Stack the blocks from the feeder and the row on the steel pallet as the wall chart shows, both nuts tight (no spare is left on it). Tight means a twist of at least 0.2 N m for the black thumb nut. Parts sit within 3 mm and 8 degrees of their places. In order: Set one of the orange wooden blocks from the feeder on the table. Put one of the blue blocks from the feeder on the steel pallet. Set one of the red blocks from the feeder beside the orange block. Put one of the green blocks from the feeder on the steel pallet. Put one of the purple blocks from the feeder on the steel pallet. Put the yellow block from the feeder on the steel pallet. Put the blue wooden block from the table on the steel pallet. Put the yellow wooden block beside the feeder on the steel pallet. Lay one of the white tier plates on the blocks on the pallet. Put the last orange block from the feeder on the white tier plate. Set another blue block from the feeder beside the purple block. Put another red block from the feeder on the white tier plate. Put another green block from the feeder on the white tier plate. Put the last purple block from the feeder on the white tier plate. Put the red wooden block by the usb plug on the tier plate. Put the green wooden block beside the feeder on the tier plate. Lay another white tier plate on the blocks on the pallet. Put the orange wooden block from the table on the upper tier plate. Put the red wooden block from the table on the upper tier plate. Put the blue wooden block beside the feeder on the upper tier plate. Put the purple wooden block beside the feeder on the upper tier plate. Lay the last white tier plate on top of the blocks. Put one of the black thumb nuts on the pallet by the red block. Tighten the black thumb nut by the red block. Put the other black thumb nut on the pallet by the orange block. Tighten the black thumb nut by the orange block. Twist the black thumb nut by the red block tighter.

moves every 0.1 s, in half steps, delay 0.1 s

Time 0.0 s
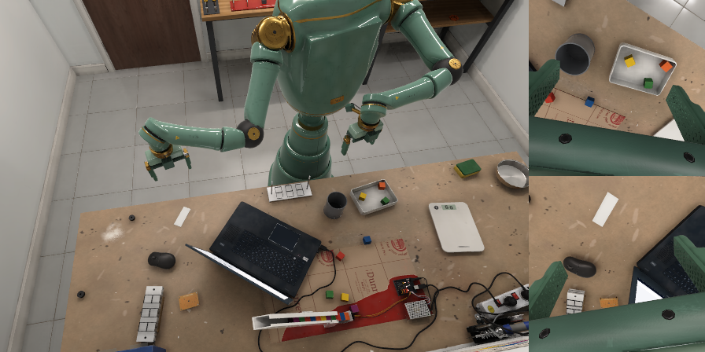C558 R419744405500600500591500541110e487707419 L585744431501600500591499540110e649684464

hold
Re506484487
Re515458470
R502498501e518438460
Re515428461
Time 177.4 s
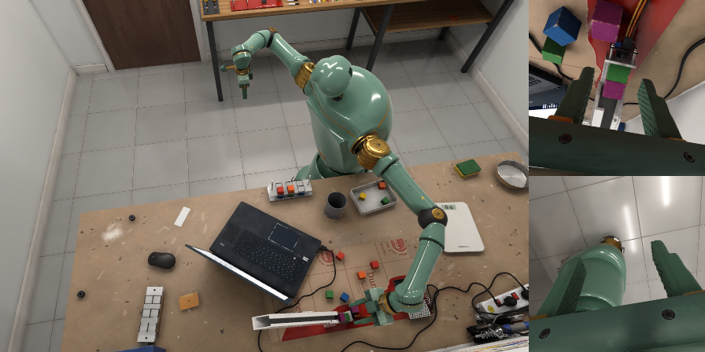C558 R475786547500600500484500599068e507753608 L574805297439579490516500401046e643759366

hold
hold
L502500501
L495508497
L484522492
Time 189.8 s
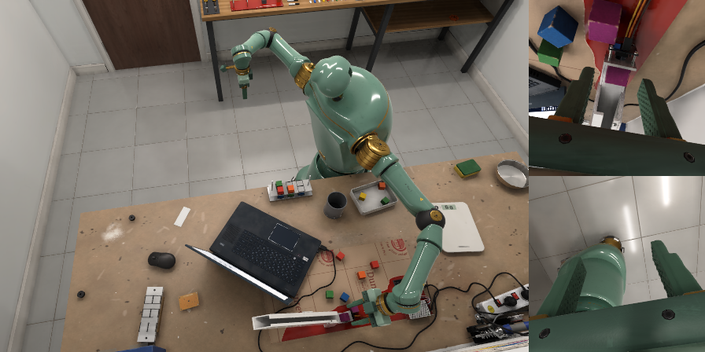C558 R475786547500600500484500599068e507753608 L573807297439578490515499401046e641761365

L479526497500498500500
L483518498
L491510500
hold
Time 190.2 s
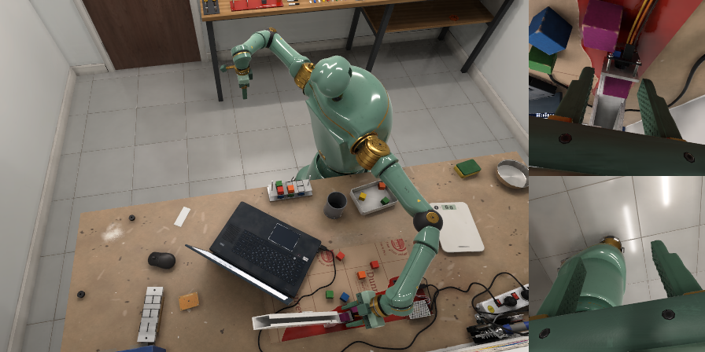C558 R475786547500600500484500599068e507753608 L569812296439578490516500401046e639760364

hold
L500498500500500500460
L500498500500500500460
L500498500500500500460
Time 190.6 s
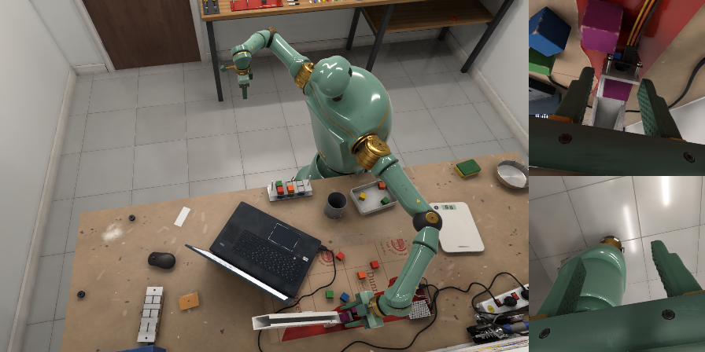C558 R475786547500600500484500599068e507753608 L568812296439578490516500401044e638760364

L502500501500500500490
L502500501498500499490
L502498501500500500490
L502498501500500500500
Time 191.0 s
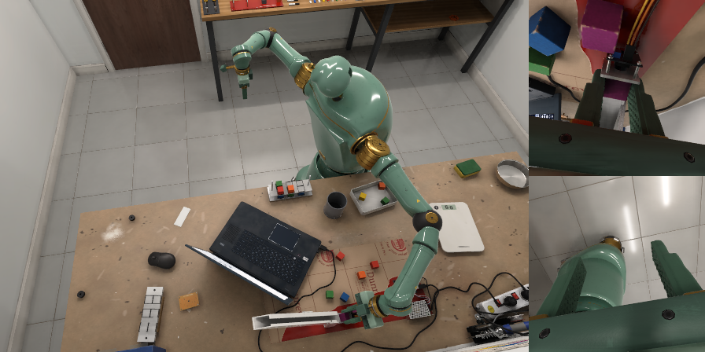C558 R475786547500600500484500599068e507753608 L568812296439578489516499401024e638760364

hold
L500500500
hold
hold
hold
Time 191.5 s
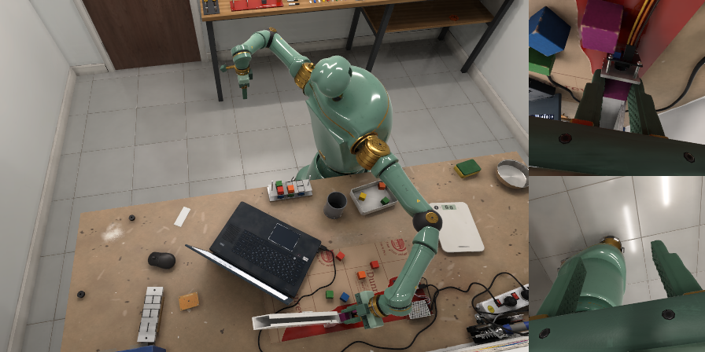C558 R475786547500600500484500599068e507753608 L568812296439578490516499401024e638760364

L514480503
L529462505
L535452506
L533452505
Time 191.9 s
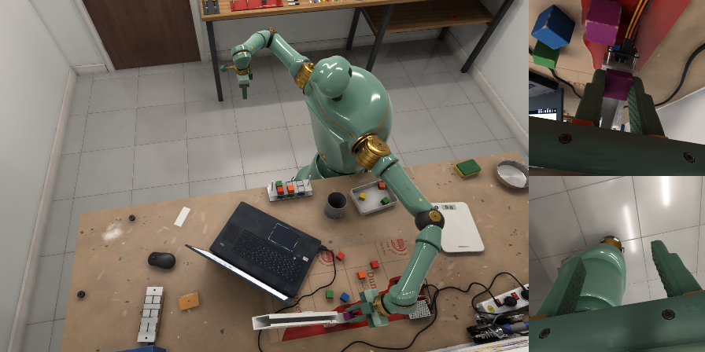C558 R475786547500600500484500599068e507753608 L572807297439578489516499401024e641760365

L529460505
L522470504
L513482502
hold
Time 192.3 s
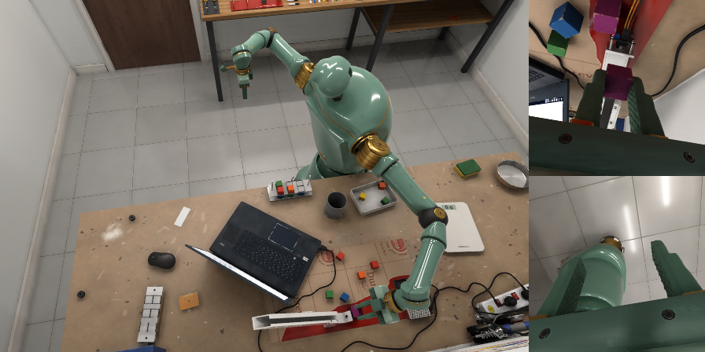C558 R475786547500600500484500599068e507753608 L578799297439578489516499401024e644761367

hold
L499500502
hold
L501496503
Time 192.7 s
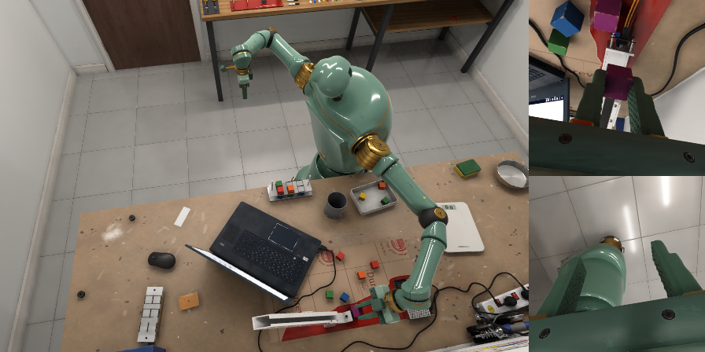C558 R475786547500600500484500599068e507753608 L577799298439578489516499401024e644761367

L496478513501506498500
L491462531501512494500e497502501
L480460559501522489500e503502504
L470468583502528487500e506502505
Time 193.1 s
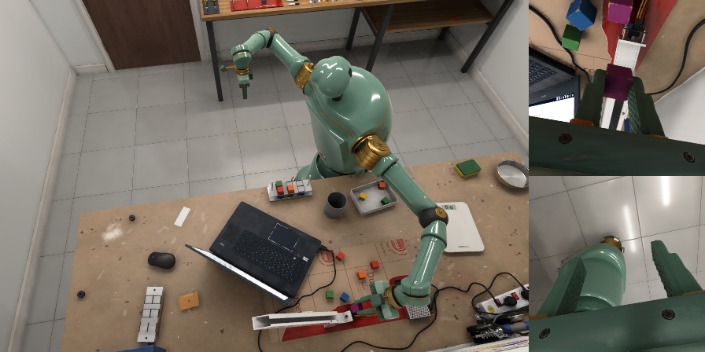C558 R475786547500600500484500599068e507753608 L576794302441580493510499401024e645761367

L465480599502532487500e507502504
L464490605500534487500
L462494608501536485500
L462494608500536487500
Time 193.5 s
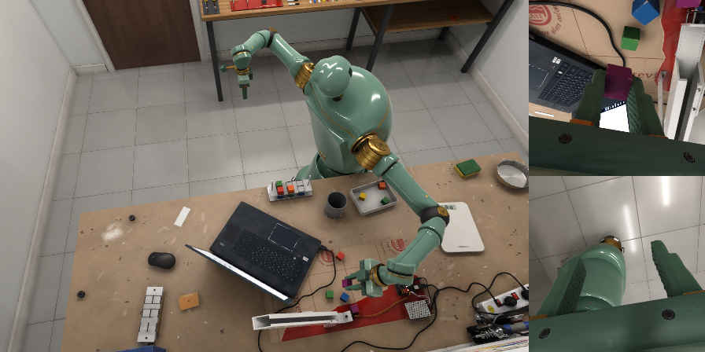C558 R475786547500600500484500599068e507753608 L568790323449586505487498401024e646761368

L464498605498534486500
L463500602498534486500
L462500604495534487500
L465502603495534487500
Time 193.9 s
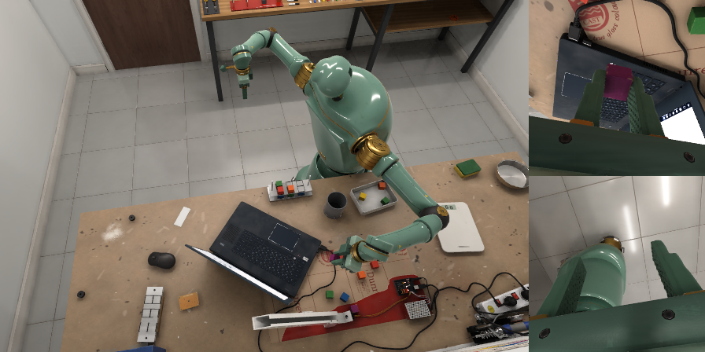C558 R475786547500600500484500599068e507753608 L560790344461591514463499407024e645759367

L463502602495534487500
L462502599495534487500
L464500600493534488500
L465500603492534489500
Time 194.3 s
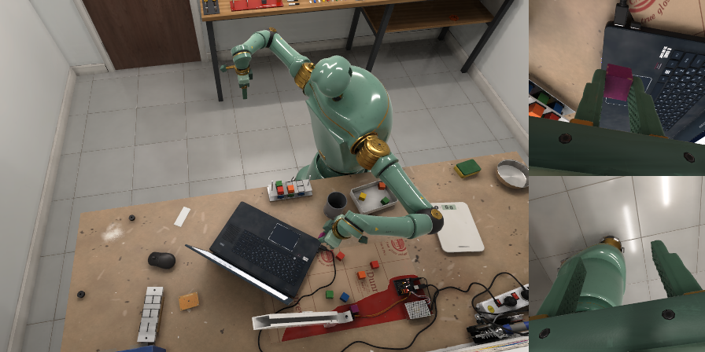C558 R475786547500600500484500599068e507753608 L552791365474595518442499419024e638756363

L466498601491534491500e432476475
L465496599491534491500e419468478
L463498602491534491500e405462480
L461504601491532491500e395464486
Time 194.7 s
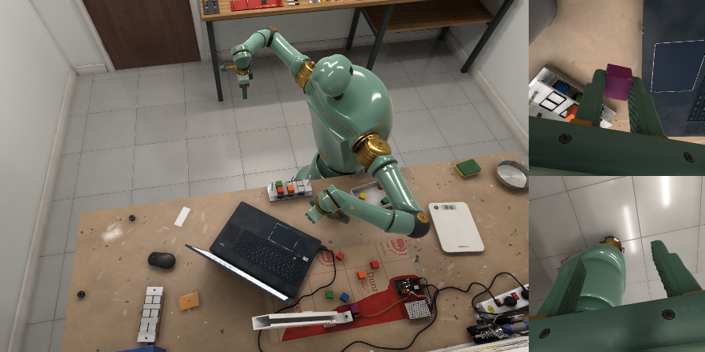C558 R475786547500600500484500599068e508752608 L544790386485598516423499436024e623751358

L461500601490532493500e386460497
L463496602489532495500
L463498602489534495500
L460506599489534495500
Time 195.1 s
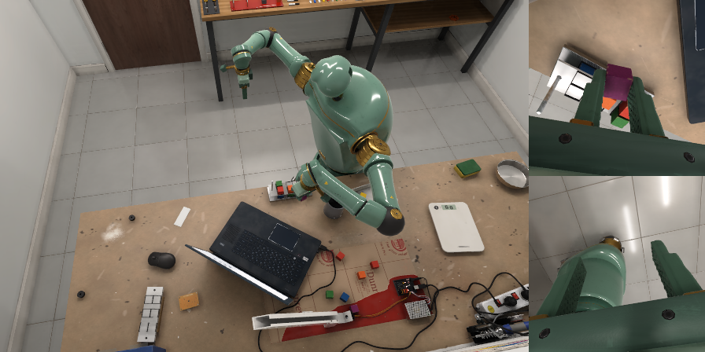C558 R475786547500600500484500599068e507753608 L536790408494599509410499456024e598743357

L457516595488532496500
L460524590488530496500
L471538568490526497500
L482548545494520499500
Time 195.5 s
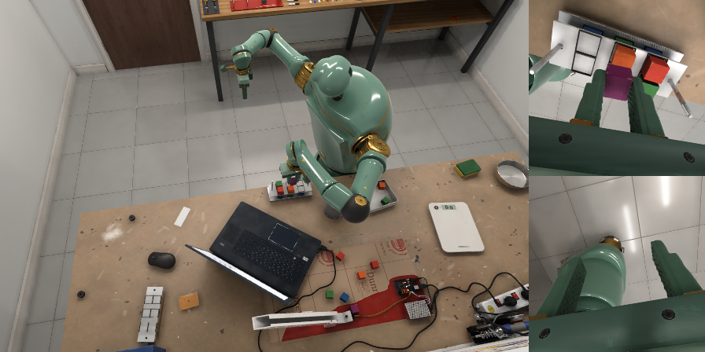C558 R475786547500600500484500599068e507753608 L527795427500600501402500478024e571737365

L492546521497512501500
L497538505
L500522500
hold
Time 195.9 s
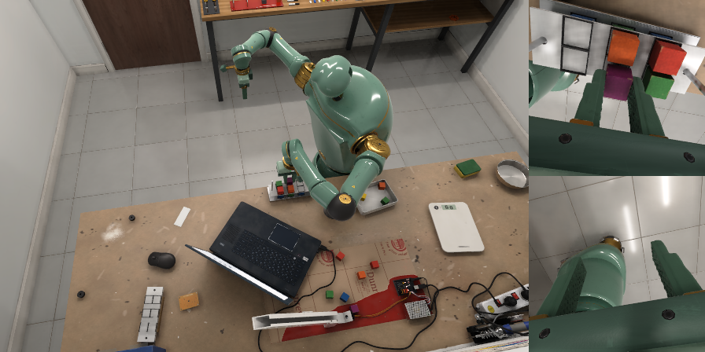C558 R475786547500600500484500599068e507753608 L526804431500600498401500485024e561742370

hold
hold
L503504499
L505508498
L505510498
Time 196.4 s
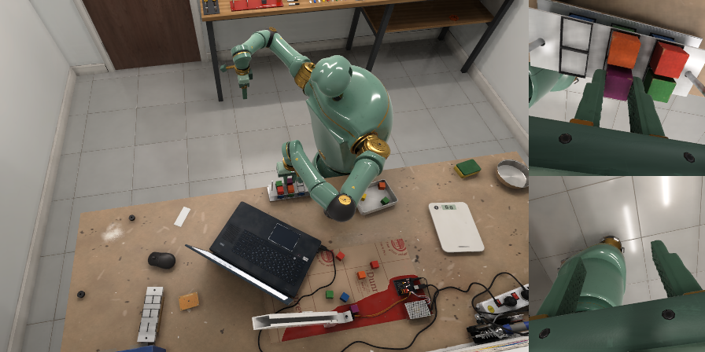C558 R475786547500600500484500599068e507753608 L526805431500600498401499485024e562743369

L503508499
L499508502
L501508503
hold
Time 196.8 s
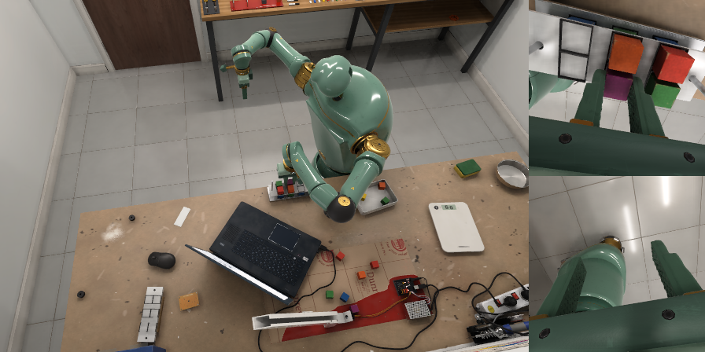C558 R475786547500600500484500599068e507753608 L526807431500600498401499485024e562744369

L502502501
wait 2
L502502501500500500514
L502502501500500500507
hold
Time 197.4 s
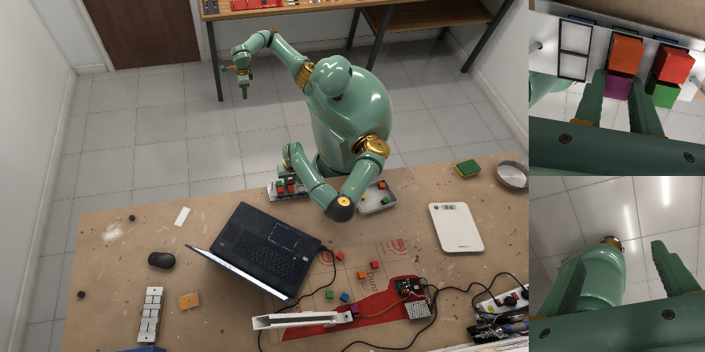C558 R475786547500600500484500599068e507753608 L526807431499600498401499485030e561744369

hold
L500486500
L501464498
L508446488500504500500
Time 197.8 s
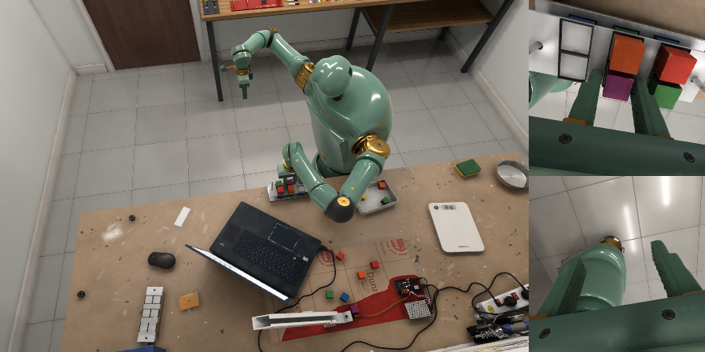C558 R475786547500600500484500599068e507753608 L526806431500600499401499485031e561744369

L518440469500512500500
L532448444500520500500
L547466423500526500500
L554478409500530500515
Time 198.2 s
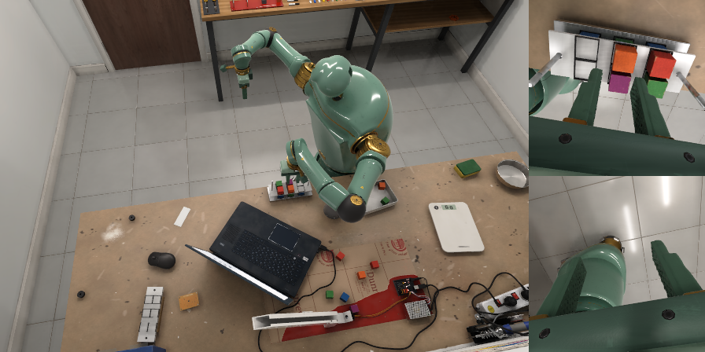C558 R475786547500600500484500599068e507753608 L530795424499600499400499493031e571738365

L557484403501532498500
L559490404499532497500
L560496405498532499500
L560498405498532499500
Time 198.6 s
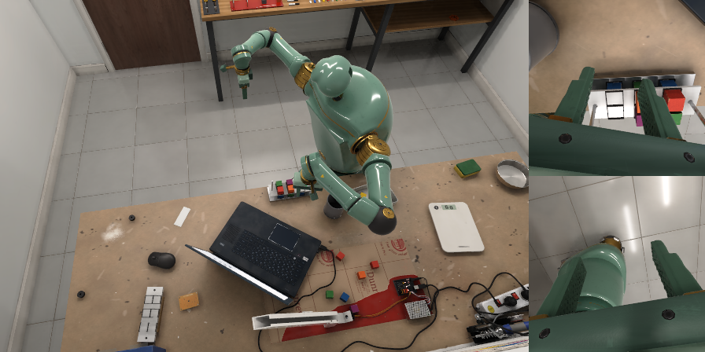C558 R475786547500600500484500599068e507753608 L541791405499600500401499515046e595744357

L561498403499532497500
L560498402499530497500
L559498404498530499500
L559500404498532499500
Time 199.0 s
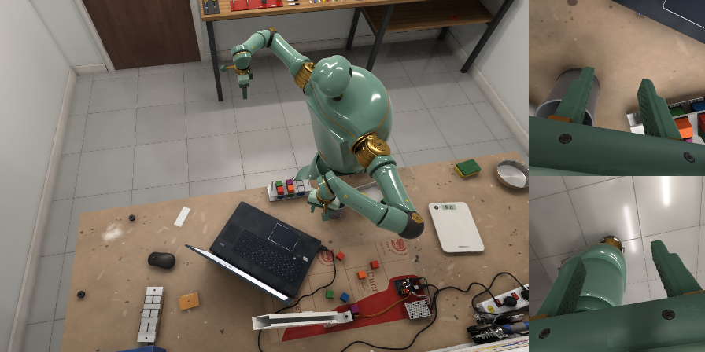C558 R475786547500600500484500599068e507753608 L554791385499600500407499538046e619751357

L558504406498532499500
L557512408498530499500
L556522409499530497500
L547536423499526497500
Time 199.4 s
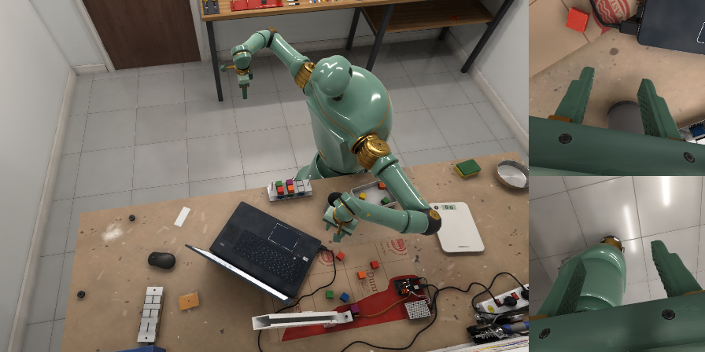C558 R475786547500600500484500599068e507753608 L566792365499600501418498558046e636756363

Re501500498 L532550449498520499500e530518517
L518554473498512499500
L508546488
L504532497
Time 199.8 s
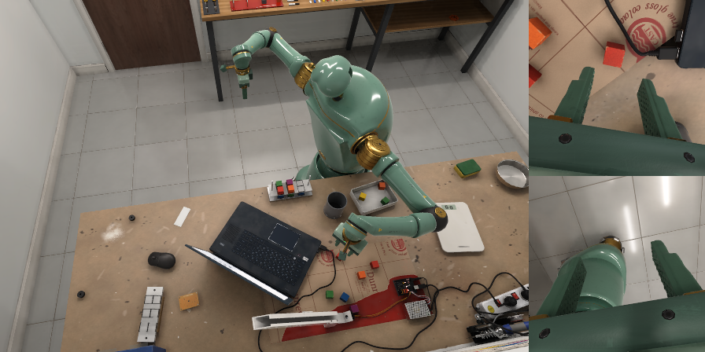C558 R475786547500600500484500599068e507753608 L573801354500600501428499569046e643759366

L500514500
hold
hold
hold
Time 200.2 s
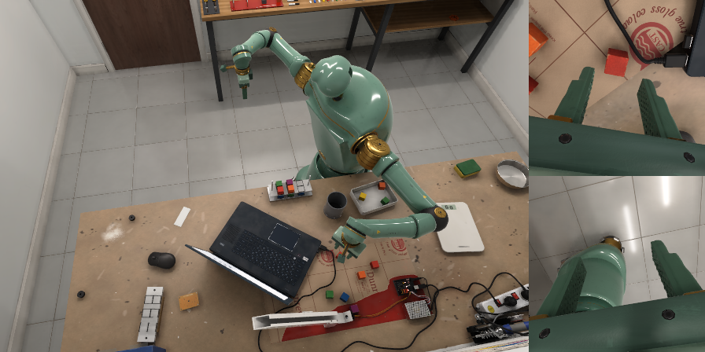C558 R475786547500600500484500599068e507753608 L573805353500600501428499569046e644759366

L502516501
L502534501500498500500
L500546500
L501548498499498502500
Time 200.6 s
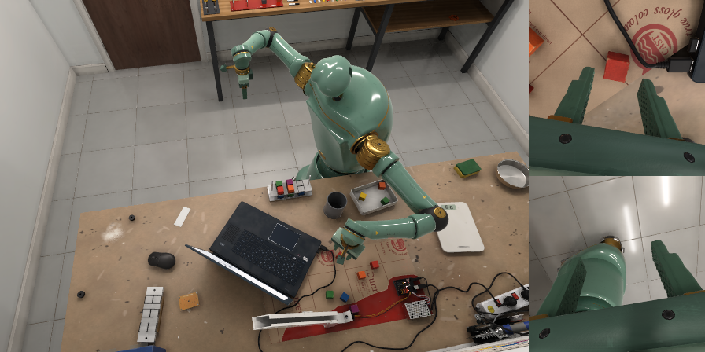C558 R475786547500600500484500599068e507753608 L573810353500600501428500569046e644759367

L502540501499498502500
L502528501
L500512500500498500500
hold
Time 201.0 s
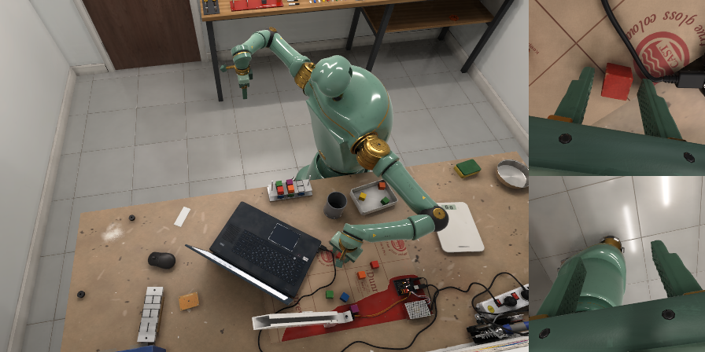C558 R475786547500600500484500599068e507753608 L573818353500600501427499568046e644760367

L502500501
L502500501500500500460
L502500501500500500460
L500500500500500500460
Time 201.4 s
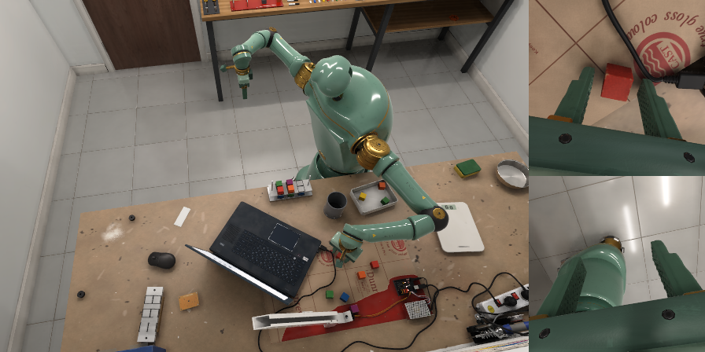C558 R475786547500600500484500599068e507753608 L573818353500600501426499568031e644760367

L500500500500500500476
L500496500
L500482500
L500468500
L502454501
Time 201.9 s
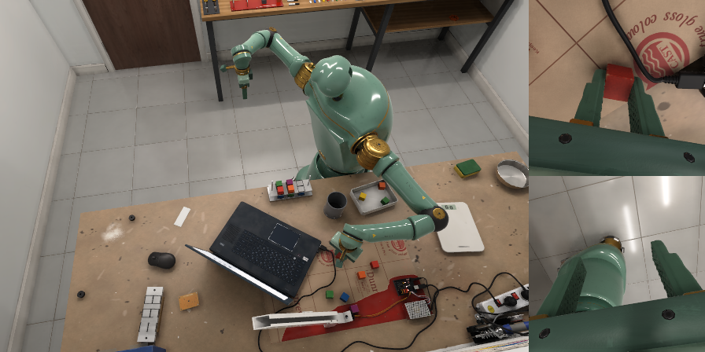C558 R475786547500600500484500599068e507753608 L573817353500600501426499568024e644759367

L504446502
L502448501e499500497
L500460500e496502496
L500478500e496500498
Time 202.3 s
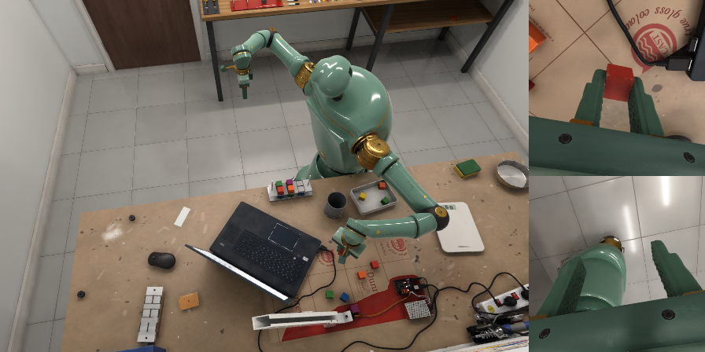C558 R475786547500600500484500599068e507753608 L574807353499600501426499568024e644759367

Le498500499
hold
hold
L495478511499494502500
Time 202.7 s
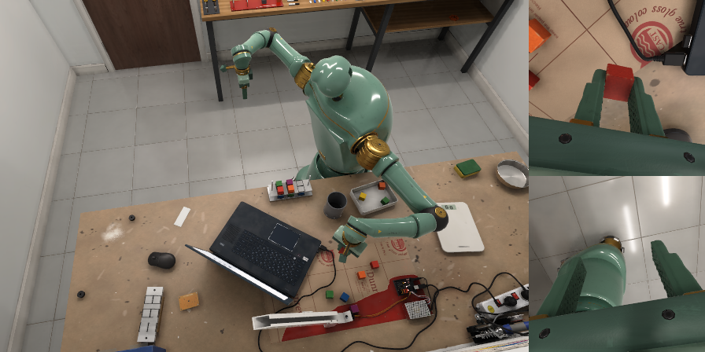C558 R475786547500600500484500599068e507753608 L573804353500600501426499568024e644759367

L488456528499488502500
L474450556500478500500
L462458582501472498500
L455468596500468500500
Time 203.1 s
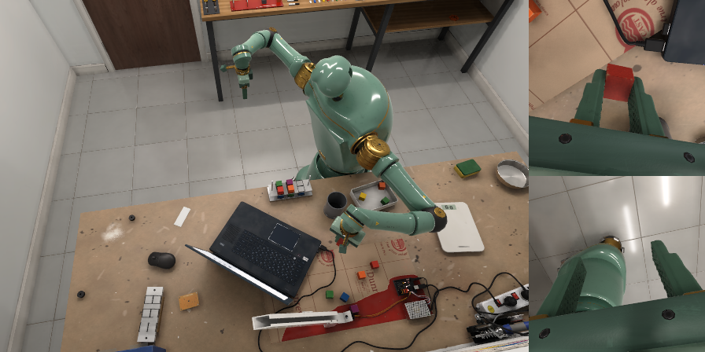C558 R475786547500600500484500599068e507753608 L569796362499600500419499558024e641758365

L455476600500466500500
L452482601502466501500
L452488601502468501500e410470474
L451490603502466501500
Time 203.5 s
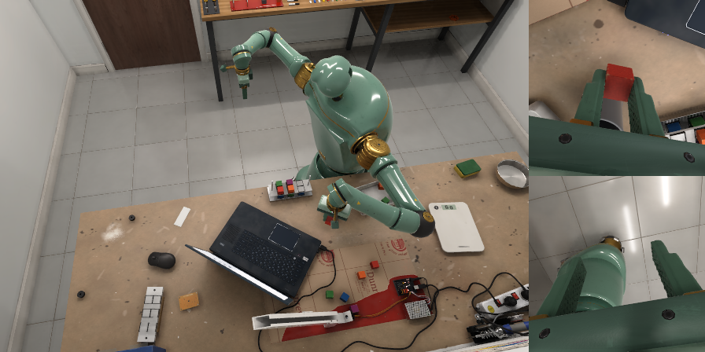C558 R475786547500600500484500599068e507753608 L559791382499600499407499537024e628754359

L453486604502466501500
L456490603502466501500
L456492603502466501500
L456498599502468501500
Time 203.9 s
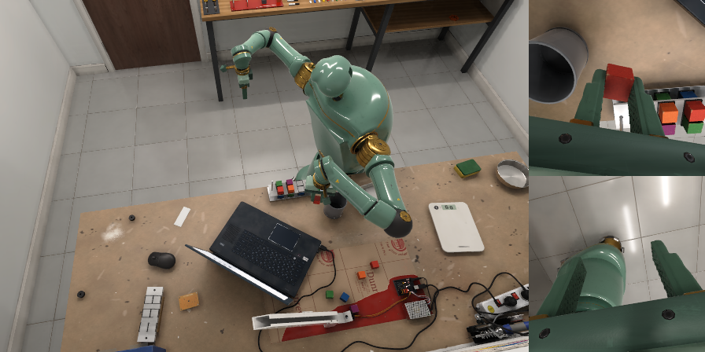C558 R475786547500600500484500599068e507753608 L549789403499600498401500513024e606746356

L456504594502468501500
L458520584502470501500
L467534571502474501500
L480552544502482501500
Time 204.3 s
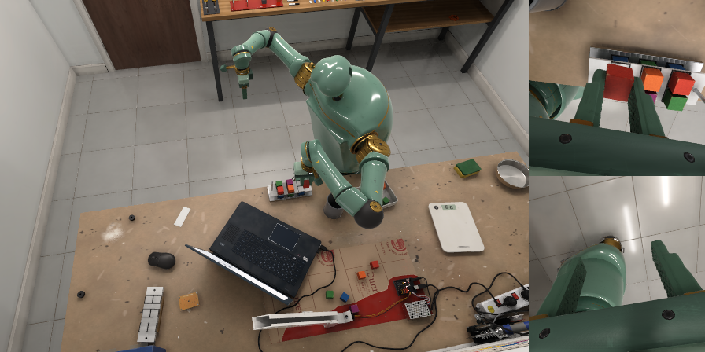C558 R475786547500600500484500599068e507753608 L540792422500600498400500491024e581738361

L492564521
L499560506
L500544500
L501522498
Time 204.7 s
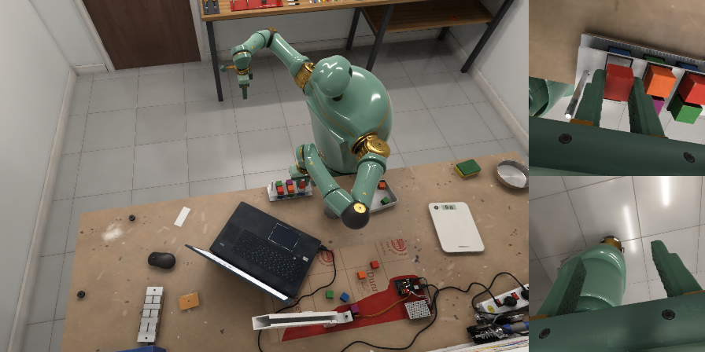C558 R475786547500600500484500599068e507753608 L539804426500600498401500485024e572744363

hold
L502500501
hold
hold
L500504500
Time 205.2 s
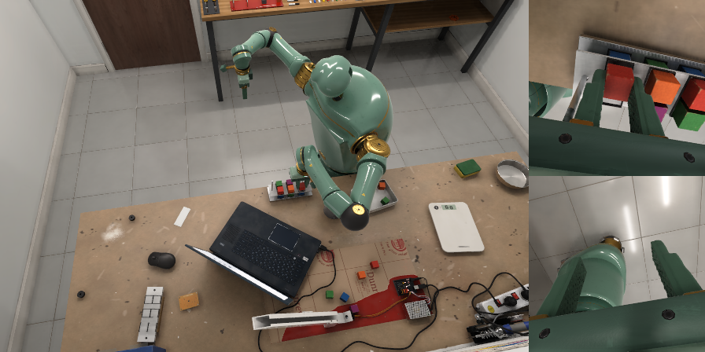C558 R475786547500600500484500599068e507753608 L539806426500600498401499485024e572746363

L499508502
L501510503
L501508503
L500508500
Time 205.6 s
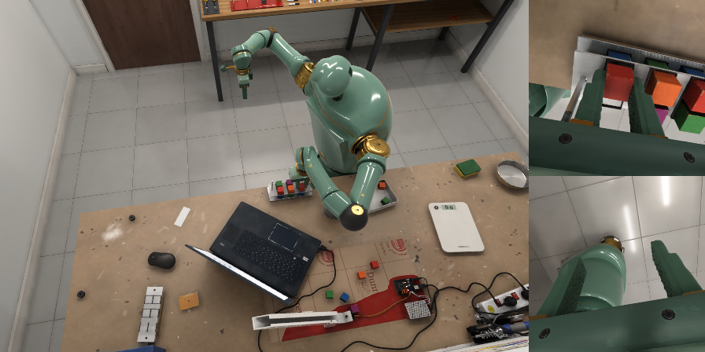C558 R475786547500600500484500599068e507753608 L539807426500600498401499485024e572747363

L500510500
L500510500
hold
hold
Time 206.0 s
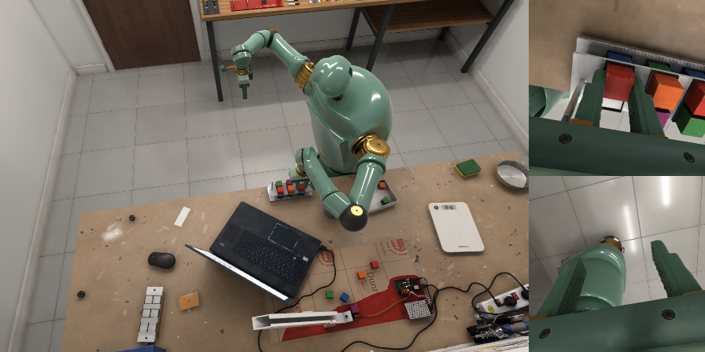C558 R475786547500600500484500599068e507753608 L538808426500600498401499485024e572748363

L502504501500498500514
L502504501500498500507
L500504500
hold
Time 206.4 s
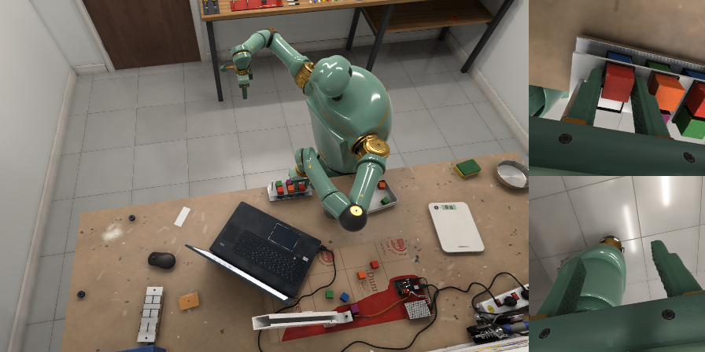C558 R475786547500600500484500599068e507753608 L538809426500600498401500485031e571748363

L502486501
L502462501
L500434500
L500416500
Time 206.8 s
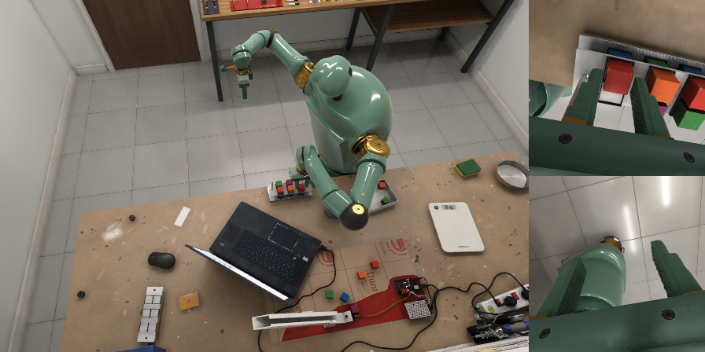C558 R475786547500600500484500599068e507753608 L539804426500600498401499485031e572746363

L501416489
L505430471500502500500
L512450444500504500500
L517472417500504500500
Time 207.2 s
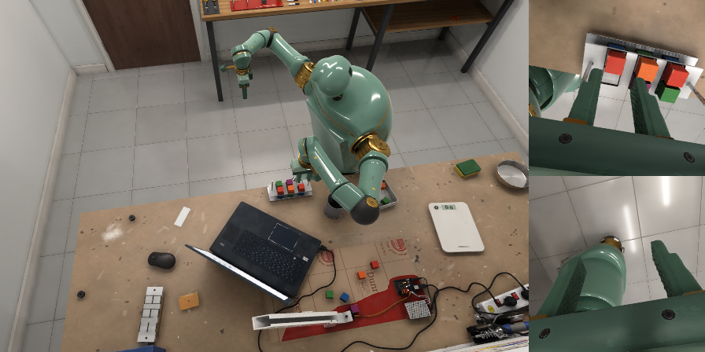C558 R475786547500600500484500599068e507753608 L539788422499600499401499486031e578735363

L520488396500504500500
L519500389498504499500
L518508386498504499515
L517514388498506499500
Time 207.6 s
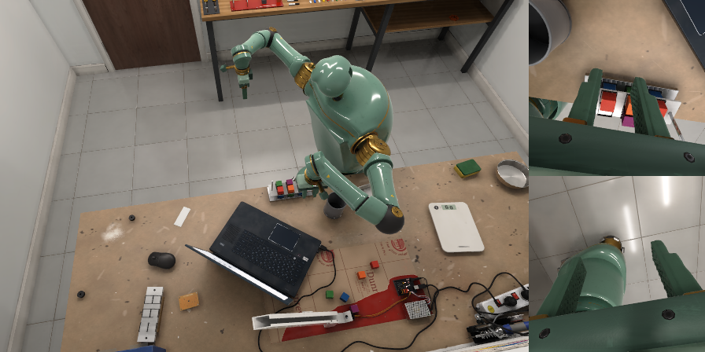C558 R475786547500600500484500599068e507753608 L543785400499600499401499489034e597740357

L519516389
L522518388498504499500
L522518388498504499500
L523518386498504499500
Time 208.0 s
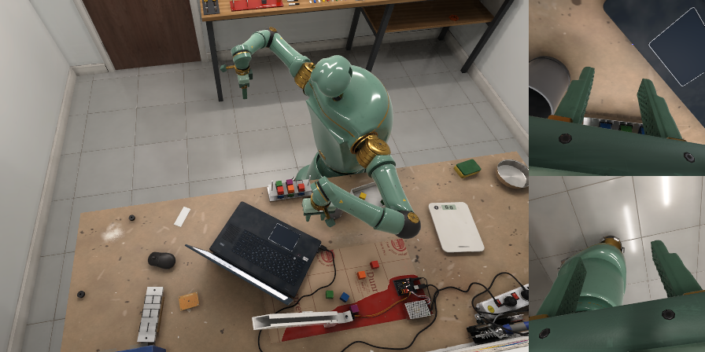C558 R475786547500600500484500599068e507753608 L547789377499600500400499492046e613749356

L523516386498504499500
L524512385498506499500
L523512386
L522514388497504501500
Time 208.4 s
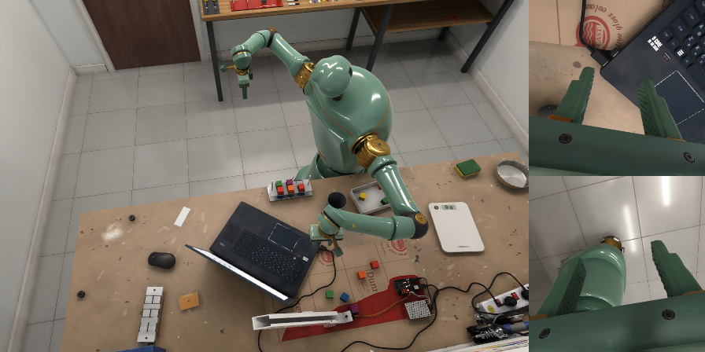C558 R475786547500600500484500599068e507753608 L552792353499600500400499496046e622753358

L521518390497504501500
L522522388498506499500
L519530393
L516536405497504501500
